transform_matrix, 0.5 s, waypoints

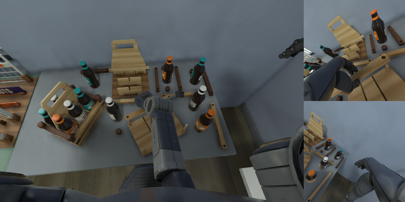R 331 -428 425, 0 0 -100, 100 0 0, 96, tips 15 -12 123, 21 106 124, 4 106 125, -13 107 122, -28 104 102. L 421 -27 115, 2 -1 -100, -92 -39 -1, 13, tips 15 -31 124, 25 -58 126, 6 -59 125, -10 -43 56, -22 -42 51. Base. Head -6 60. Camera 98 -10 733, 49 -5 -87, -10 -99 0
right matrix: 0.001 1.000 -0.003 0.331 1.000 -0.001 0.003 -0.428 0.003 -0.003 -1.000 0.425; gripper: 0.096; thumb: 0.015 -0.012 0.123; index: 0.021 0.106 0.124; middle: 0.004 0.106 0.125; ring: -0.013 0.107 0.122; little: -0.028 0.104 0.102
left matrix: 0.392 -0.920 0.022 0.421 -0.920 -0.393 -0.014 -0.027 0.021 -0.014 -1.000 0.115; gripper: 0.013; thumb: 0.015 -0.031 0.124; index: 0.025 -0.058 0.126; middle: 0.006 -0.059 0.125; ring: -0.010 -0.043 0.056; little: -0.022 -0.042 0.051
base: 0.000 0.000 0.000
head: -0.100 1.050

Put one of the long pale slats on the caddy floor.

right matrix: 0.001 1.000 -0.003 0.331 1.000 0.000 0.003 -0.428 0.003 -0.003 -1.000 0.425
left matrix: 0.392 -0.920 0.021 0.421 -0.920 -0.393 -0.013 -0.027 0.021 -0.015 -1.000 0.105; gripper: 0.000; thumb: 0.017 -0.046 0.120; index: 0.022 -0.049 0.123; middle: 0.006 -0.054 0.123; ring: -0.010 -0.043 0.055; little: -0.021 -0.042 0.051
head: -0.102 1.049
